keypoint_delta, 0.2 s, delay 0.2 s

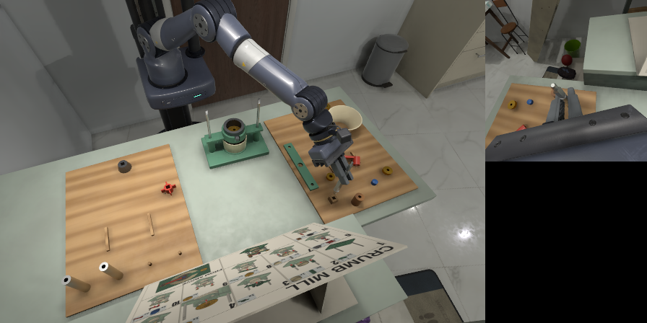R 276 602 371, 50 68 -53, -73 0 -69, 9. Base. Camera 1582, 0 82 58, 100 0 0

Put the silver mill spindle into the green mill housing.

R444441533496500497503500503 B500500500
